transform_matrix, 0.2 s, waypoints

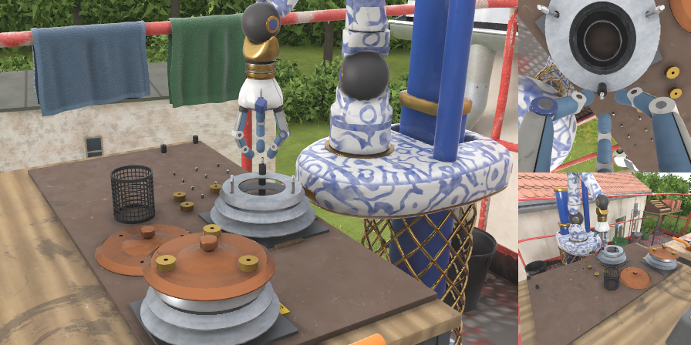R 353 50 944, 0 1 -100, 50 -86 0, 30, tips 0 -23 146, 20 11 146, -20 11 146. Base. Camera 955 1092 1361, -46 -81 -36, -87 50 0
matrix: 0.863 0.504 0.002 0.353 0.504 -0.863 0.007 0.050 0.006 -0.005 -1.000 0.944; gripper: 0.030; thumb: 0.000 -0.023 0.146; index: 0.020 0.011 0.146; middle: -0.020 0.011 0.146
base: 0.000 0.000 0.000

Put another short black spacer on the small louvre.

matrix: 0.868 0.497 0.012 0.355 0.497 -0.868 0.004 0.024 0.012 0.002 -1.000 0.953
